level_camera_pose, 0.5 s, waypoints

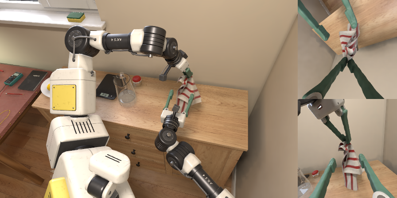R 71 738 619, 34 7 94, 94 1 -34, 79. L 111 683 704, 41 86 29, -58 0 81, 2. Camera 1038, -8 77 64, 99 11 0
R518685405534507594594501466079 L528671426541586529442500581002

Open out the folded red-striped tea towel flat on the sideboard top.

R525684423534507594594501466079 L527671426541586529442500581000
